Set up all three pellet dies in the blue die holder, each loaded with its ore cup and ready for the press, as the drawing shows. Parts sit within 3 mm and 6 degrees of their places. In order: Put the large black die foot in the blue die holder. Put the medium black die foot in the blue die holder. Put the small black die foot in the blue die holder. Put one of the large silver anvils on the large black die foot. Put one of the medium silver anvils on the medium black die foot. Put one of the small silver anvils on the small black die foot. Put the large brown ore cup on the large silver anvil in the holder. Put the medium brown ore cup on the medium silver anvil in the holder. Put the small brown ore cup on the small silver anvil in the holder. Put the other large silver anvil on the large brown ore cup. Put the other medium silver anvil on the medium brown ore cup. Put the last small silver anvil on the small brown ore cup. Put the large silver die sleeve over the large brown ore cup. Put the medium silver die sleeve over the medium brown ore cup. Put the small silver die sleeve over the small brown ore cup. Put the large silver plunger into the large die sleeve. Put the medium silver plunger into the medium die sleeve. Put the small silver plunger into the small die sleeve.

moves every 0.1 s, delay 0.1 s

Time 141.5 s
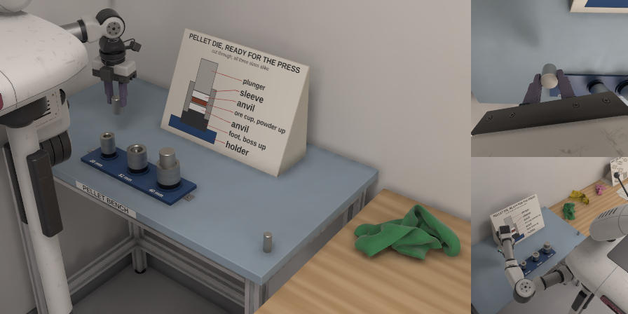C532 R421719657500600500590500457030e340668617

R520497450500508500500
R521499450499508500500
R522499450499508500500
R521499450500508499500
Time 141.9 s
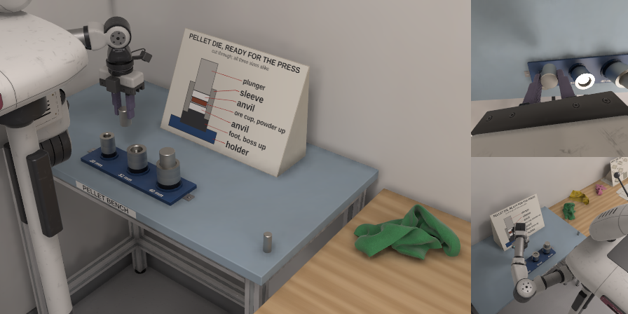C532 R429718636500600500585500447030e342667618

R520500452500508499500
R515502463499506500500
R510504476499504500500
R505503489
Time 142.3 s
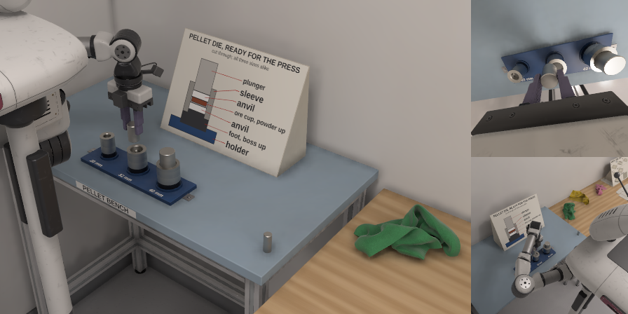C532 R436719618500600500579500438030e346666621

R502501496
hold
hold
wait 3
R500502500
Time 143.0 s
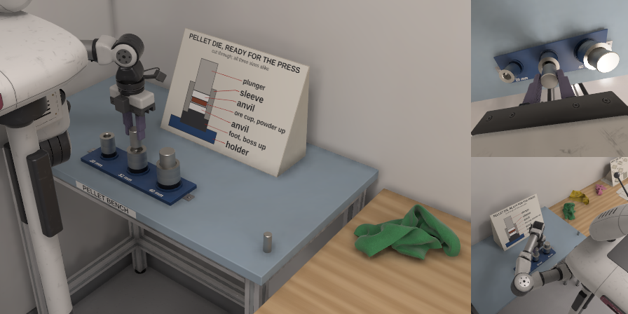C532 R436719617500600500579500438030e346666621

R500506500
R500507500
R500507500
R499506500
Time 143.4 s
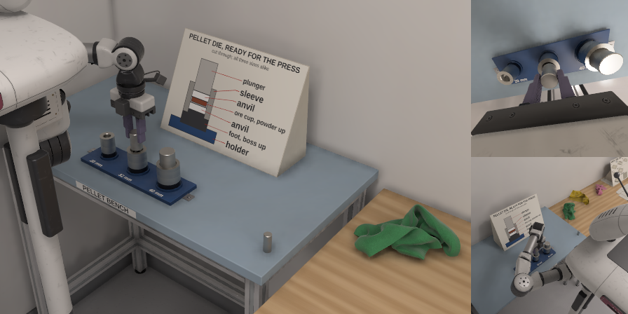C532 R436723617500600500579500438030e346667622

R499505500
R500505500
R501505500
R500504500
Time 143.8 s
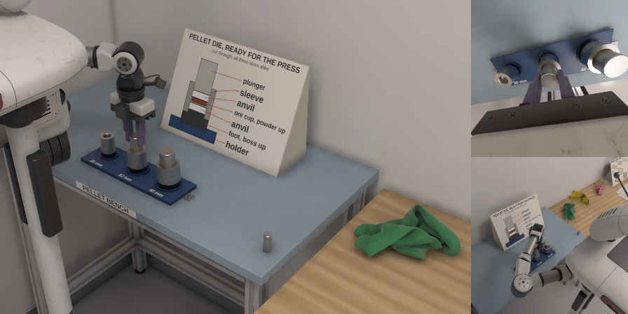C532 R436725617500600500579500438030e346668622

R500503500
hold
hold
R500502500500500500514
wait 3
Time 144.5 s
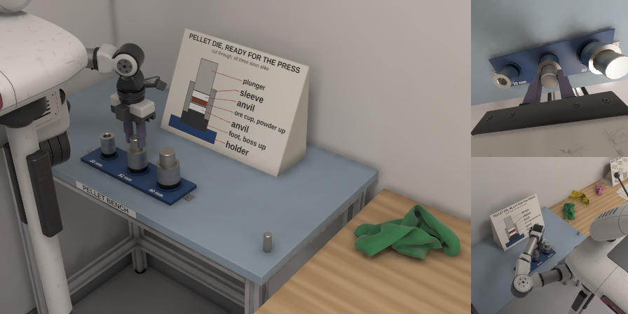C532 R436725617500600500579500438030e346669622

hold
hold
hold
hold
R500488500
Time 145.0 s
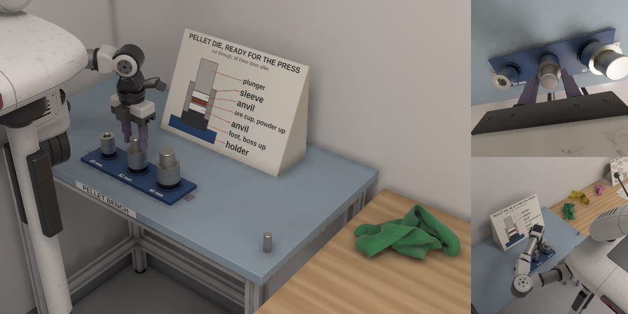C532 R436726617500600500579500438044e346669622

R502474499
R506459495
R512453489500500500490
R523461478
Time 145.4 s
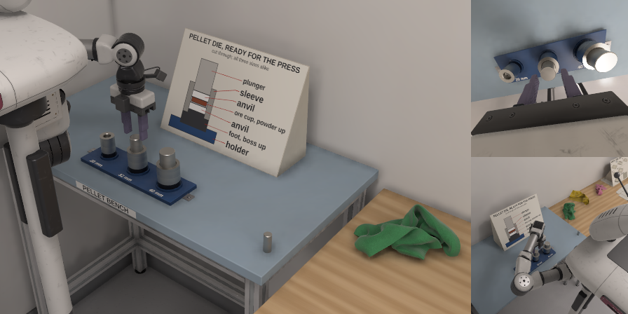C532 R438711615500600500579500438044e349661622

R534475468e539471514
R541488462e548472516
R543496461e554480517
R543500460e561495520
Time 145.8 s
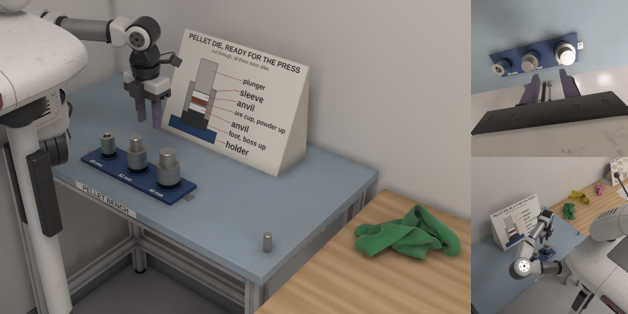C532 R451704602499600501579501438034e369650628

R543501459499500499500e565498516
R543501459e567503513
R543500460e569503507
R543500460e568501501
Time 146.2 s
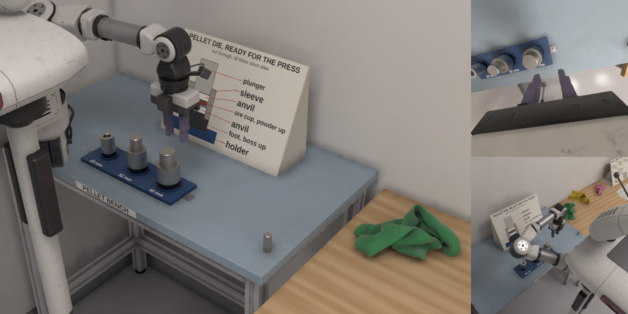C532 R471704583500600500579500438034e397651634

R543500460e569505496
R542500459e566505491
R542501460e562499484
R542500460
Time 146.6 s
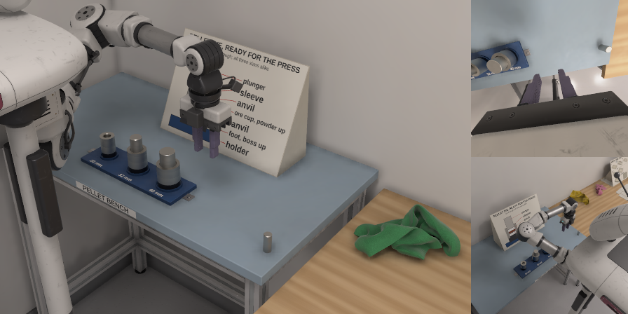C532 R487704569499600500579500438034e425651629

R542501460500500499500
R542505461e554507474
R541512462e553518474
R537523465e547521475
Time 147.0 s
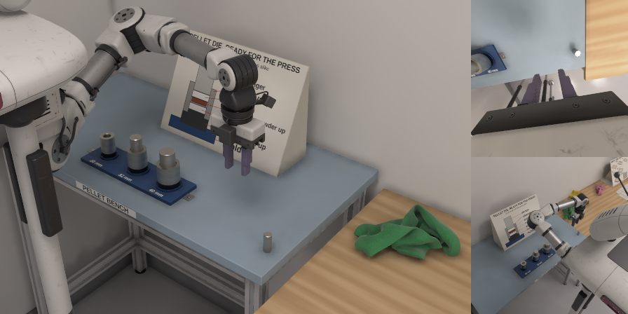C532 R506706550499600500579500438034e448653618

R533534470e538519477
R524544478e528521483
R516550486500500499500e520524489
R509545494
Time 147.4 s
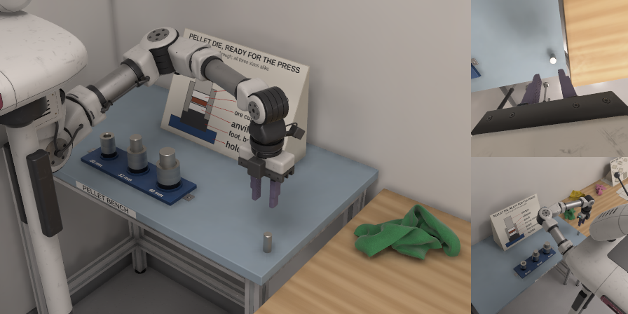C532 R517723540499600500579500438034e461662610

R504534498
R501518500
hold
hold
